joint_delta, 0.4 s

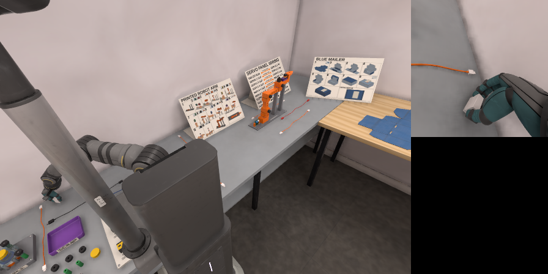R joints -37 75 9 52 -20 16 12, 527 430 21, 0 0 -100, 75 67 0, 25, tips 13 19 105, 20 56 106, 5 56 105. Torso joints 585. Base. Camera -440 86 785, 66 -42 -62, -60 -79 -11

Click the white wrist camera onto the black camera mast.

R501486501511501503500485t501518495i498489497m499491497 B500500500
